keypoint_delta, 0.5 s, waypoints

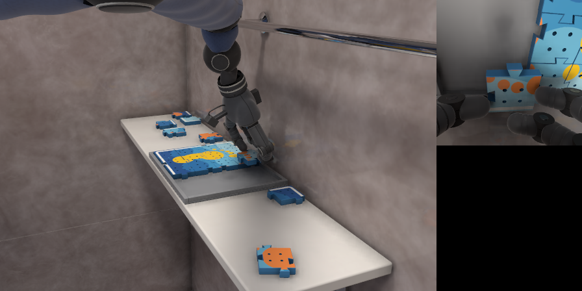R 89 352 960, 31 91 28, -41 -14 90, 32, tips 0 -32 159, 15 36 162, -15 9 157. Base. Camera 403, 0 33 94, 100 0 0

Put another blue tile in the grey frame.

R503510499497497508511502483t500509496i500484494m500500500 B500500500
